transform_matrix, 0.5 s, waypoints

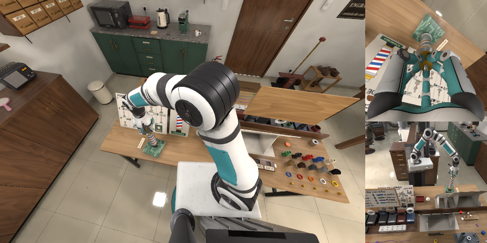R 373 422 286, 0 0 -100, 53 85 0, 20, tips 0 -18 143, 17 -7 143, 13 12 143, -10 14 143, -17 -4 143. Base. Camera 10 191 936, 54 2 -84, 3 -100 0
matrix: -0.845 0.534 -0.001 0.373 0.534 0.845 -0.003 0.422 -0.001 -0.003 -1.000 0.286; gripper: 0.020; thumb: 0.000 -0.018 0.143; index: 0.017 -0.007 0.143; middle: 0.013 0.012 0.143; ring: -0.010 0.014 0.143; little: -0.017 -0.004 0.143
base: 0.000 0.000 0.000

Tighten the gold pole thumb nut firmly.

matrix: 0.044 0.999 -0.001 0.374 0.999 -0.044 0.004 0.421 0.004 -0.001 -1.000 0.280; gripper: 0.005; thumb: 0.000 -0.012 0.140; index: 0.006 -0.002 0.137; middle: 0.003 0.006 0.138; ring: -0.005 0.006 0.137; little: -0.006 -0.002 0.137
